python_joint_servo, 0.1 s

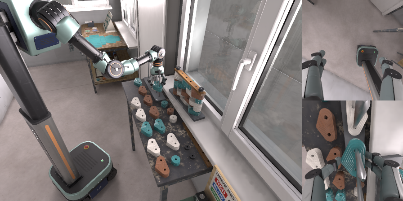R joints 23 26 71 23 -95 25, 525 -435 106, 0 0 -100, 83 -56 0, 52, tips 0 -35 145, 12 35 147, -12 35 146. L joints 5 23 112 25 -115 99, 424 327 176, 0 0 -100, 0 -100 0, 126, tips 0 75 145, 12 -74 147, -12 -74 147. Torso joints 943. Base. Camera -295 -1039 782, 61 49 -62, 62 -78 0
right.servo_j([0.404, 0.448, 1.233, 0.407, -1.665, 0.445])
right.gripper.move(0.052)
right.move_thumb(0.000, -0.035, 0.145)
right.move_index(0.012, 0.035, 0.147)
right.move_middle(-0.012, 0.035, 0.146)
left.servo_j([0.089, 0.399, 1.956, 0.442, -2.010, 1.733])
left.gripper.move(0.126)
left.move_thumb(0.000, 0.075, 0.145)
left.move_index(0.012, -0.074, 0.147)
left.move_middle(-0.012, -0.074, 0.147)
torso.move(0.943)
base.move(0.000, 0.000, 0.000)

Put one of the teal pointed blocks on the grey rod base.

right.servo_j([0.402, 0.449, 1.236, 0.408, -1.667, 0.446])
right.gripper.move(0.054)
right.move_thumb(0.000, -0.037, 0.145)
right.move_index(0.012, 0.036, 0.147)
right.move_middle(-0.012, 0.036, 0.146)
